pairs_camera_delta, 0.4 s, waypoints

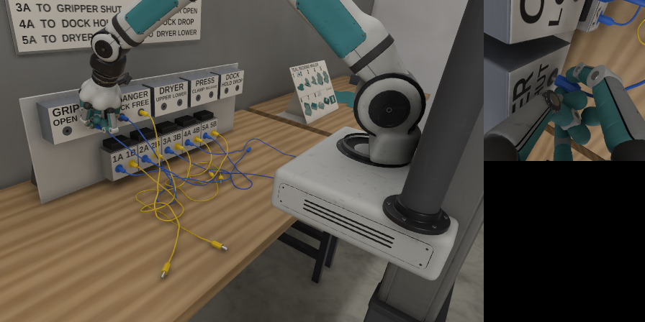R -401 -98 928, -41 68 61, 19 72 -67, 25, tips 0 29 98, 16 -6 148, 16 22 108, -6 2 141, 15 5 117. Base. Camera 593, 9 -89 -45

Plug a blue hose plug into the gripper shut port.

position x=+0 y=+0 z=+1 rotation rx=+0.0 ry=+0.1 rz=+0.0 grip=+8 thumb thumb_x=+0 thumb_y=-1 thumb_z=+3 index index_x=-1 index_y=+0 index_z=+0 middle middle_x=+0 middle_y=+0 middle_z=+0 ring ring_x=-9 ring_y=+13 ring_z=+0 little little_x=+1 little_y=+1 little_z=+0 | base forward=+0 left=+0 turn_left=+0.0
